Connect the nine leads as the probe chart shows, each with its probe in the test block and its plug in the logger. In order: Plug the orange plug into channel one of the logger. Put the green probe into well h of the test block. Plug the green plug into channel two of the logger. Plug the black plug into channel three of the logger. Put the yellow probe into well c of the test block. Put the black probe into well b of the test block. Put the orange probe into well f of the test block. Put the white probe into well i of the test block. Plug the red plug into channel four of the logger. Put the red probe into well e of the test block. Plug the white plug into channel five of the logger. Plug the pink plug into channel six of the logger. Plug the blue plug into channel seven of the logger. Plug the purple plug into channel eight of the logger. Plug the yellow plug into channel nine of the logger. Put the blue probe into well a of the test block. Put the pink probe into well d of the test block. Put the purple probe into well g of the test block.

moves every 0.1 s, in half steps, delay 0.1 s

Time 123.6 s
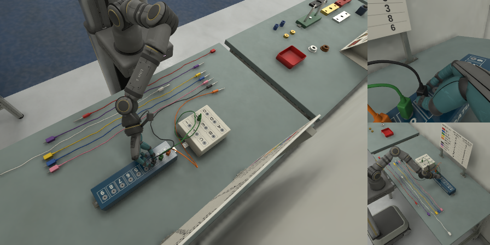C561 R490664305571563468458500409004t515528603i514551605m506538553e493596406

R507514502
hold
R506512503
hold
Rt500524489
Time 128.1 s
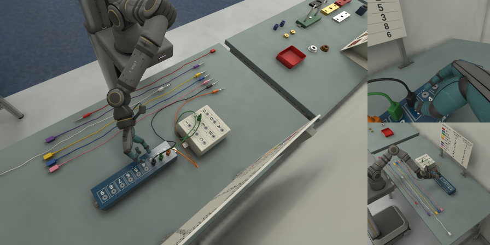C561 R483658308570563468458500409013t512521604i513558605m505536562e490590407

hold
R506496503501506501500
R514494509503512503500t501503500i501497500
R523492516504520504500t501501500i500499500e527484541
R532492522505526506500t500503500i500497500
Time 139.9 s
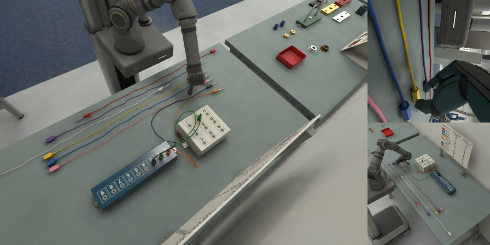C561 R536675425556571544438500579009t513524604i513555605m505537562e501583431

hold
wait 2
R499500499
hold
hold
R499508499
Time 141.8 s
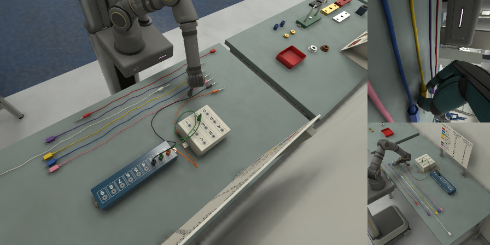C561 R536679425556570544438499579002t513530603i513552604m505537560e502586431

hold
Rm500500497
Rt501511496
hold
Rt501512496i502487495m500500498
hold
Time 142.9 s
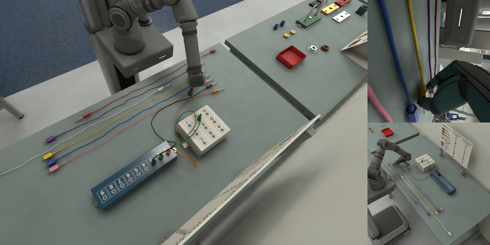C561 R536677425556571544438500579002t513529603i513551605m506538552e501584431

R486452491t501504499i501496499
R485450487
R486462488t500505499m500500501
Rt500506499i501494499
hold
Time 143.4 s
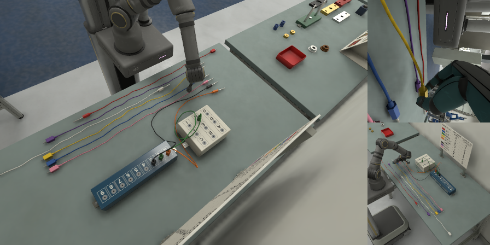C561 R534669424556571544438500579003t513529604i513551605m506538553e497579432

hold
Rt500507498i501493498
hold
R497494494497498503500
R493486490493496507500
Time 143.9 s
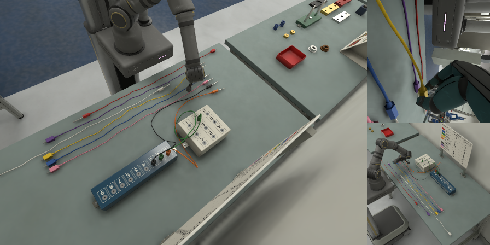C561 R533669423555571544438500579003t513529604i514551605m506538553e497579432

R486474483485492514500
R480464475478488520500
R474454469474486527500e489476532
R473450465471486530500
R473448462471484530500t500509497i501491497
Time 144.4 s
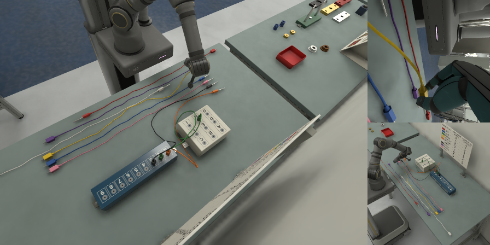C561 R529662418542583536432502574003t513529604i514551605m506538553e495575437

R472450461469484531500t501511497i501490497
R470450456468484530500t501512496i501488496
R469452458468484530500t501513495i502487495
R470454456468484530500t501515494i502485494
R469458455469484531500i503484494m500500499
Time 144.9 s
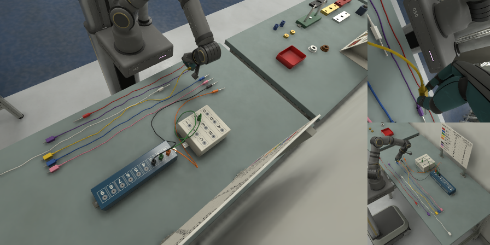C561 R523652410519596519424502565002t513530604i513550605m506538553e493572441

R469460455469482529500
R468462454468480524500
R468464454468476519500
R465466451467472514500
R465468448466470513500
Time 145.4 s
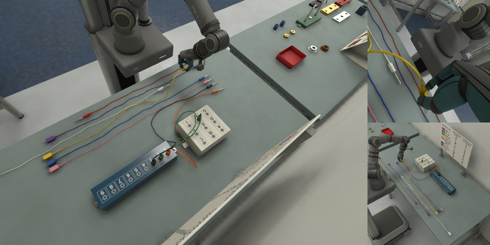C561 R516645400502600499415502553001t512530604i514550605m506538552e491570445

R464468446466470513500
R464470444466470513500
R462470442467470512500
R464470441467470512500
R465472442467472512500
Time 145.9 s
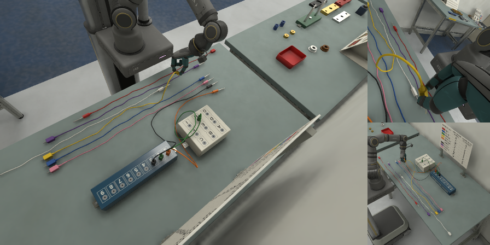C561 R508638388497597475406505533001t512530604i514550605m506538552e487566448

R467472441466472513500
R467472438464470511500
R467472438464470511500t503515495
R470472441466470510500
R474476440469470510500
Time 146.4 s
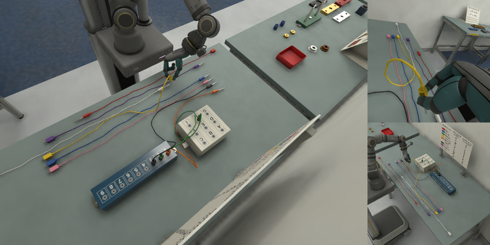C561 R502633375497588452401503511001t513530604i514550605m506538552e481563451

R478478436473466506500
R484480427479462503500
R490478416483458499500
R500478407486458497500
R506478398487458495500
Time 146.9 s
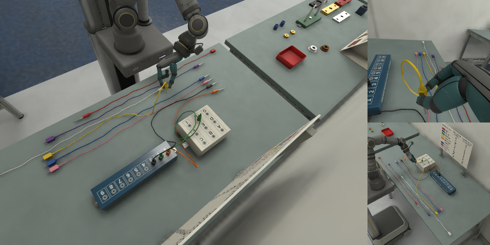C561 R499628360510579440401501485001t513530604i514550605m506538552e477561450

R515480396487458495500
R523484399486456497500
R537488405486458497500
R550492413489460497500
R564496422492464497500
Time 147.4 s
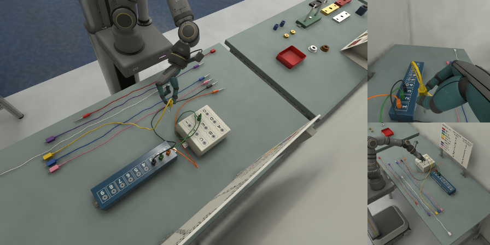C561 R505625340529574439410501457001t513530604i514550605m506538552e480563445

R572502430494470497500
R580510439497474497500
R588518448497476497500
R592528455497476497500
R593538462497476497500
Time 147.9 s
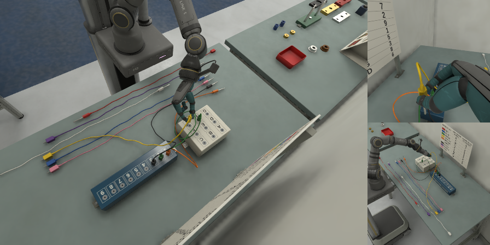C561 R522627328541572444419500441001t513530604i514550605m506538552e489569437

R585554470497478497500
R571574480497482497500
R553582489496488498500
R537578496496492498500
R523558501
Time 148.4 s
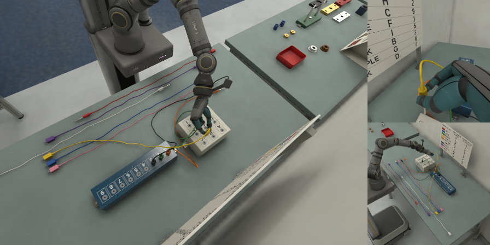C561 R536640324548570447427499432001t514530604i514550605m506538552e499580433

R511532500t501511496i501490496
Rt500506498i500494498
Rm500500501
hold
hold
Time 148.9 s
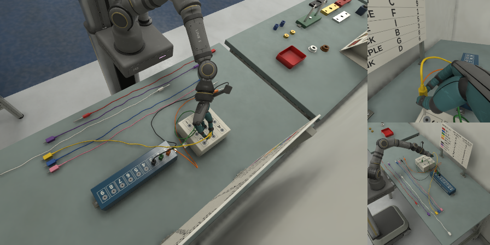C561 R538644324549570447428499431002t513529604i513551605m506538553e501583433

R494508505494500500500
R493512510490500501500
R492518512490500501500
R494516508
hold
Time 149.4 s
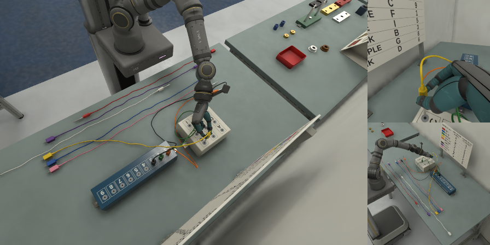C561 R537646326549567444428496431002t513529604i513551605m506538553e504586437

R497506500
hold
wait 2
R500502497
R502504496
hold
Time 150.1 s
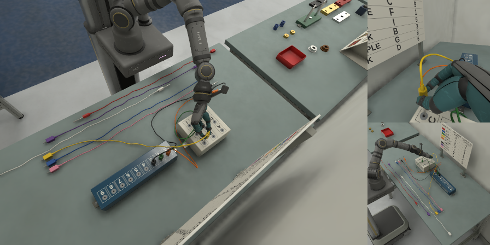C561 R537647326549567444428495431002t513529604i513551605m506538553e505587437

R500502497
hold
R499500499
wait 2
R499502499
R499506499
R500508500
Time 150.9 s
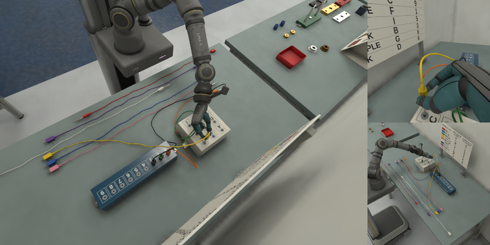C561 R537648326549567444427495431002t513529604i513551605m506538553e505587437

R500510500
hold
Rt499507498
hold
R499500499
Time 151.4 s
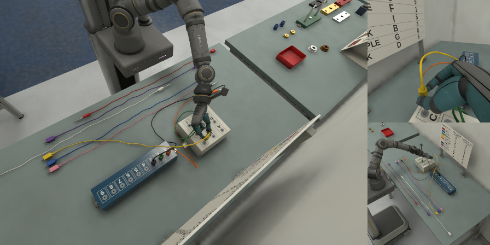C561 R537650326549567444427495431002t513529604i513551605m506538553e506588437

hold
hold
R500506497t500509497i501492497
R500512497i502491497
R500520497t500510497
R500524497
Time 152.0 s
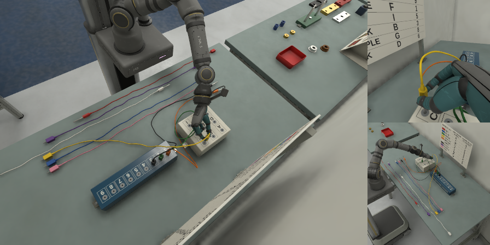C561 R538651326549567444428495431002t513530604i514550605m506538553e506589437

R500528500
R500528500
R500524500t500511496i501489496
R500514500t500513495i501487495
Rt500515494i502485494
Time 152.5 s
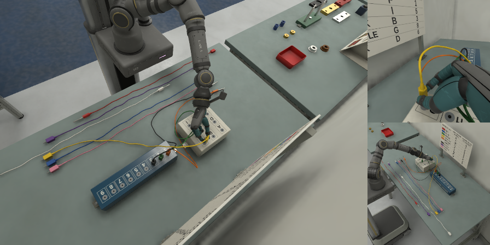C561 R538655326549567444427495431001t513530604i513550605m506538553e508593437

Rt500517493i503483493
Rt500519492i503481492m500500499
Ri504480492
R499508499t501523489i503476489
R500514497i504475488
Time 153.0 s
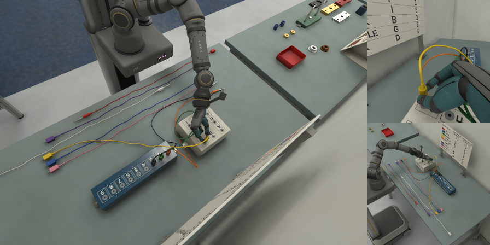C561 R538656326549567444427495431000t513531604i513550605m506538552e508593437

R500522497t502524489i505475488
R500526497
R500526497e513528505
R500524497
R500520497
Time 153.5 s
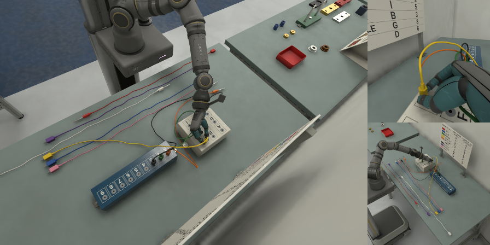C561 R537659325549567444427495431000t513531604i513550605m506538552e510597437

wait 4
R500514497
hold
hold
R502508496
R500504494
R500498494
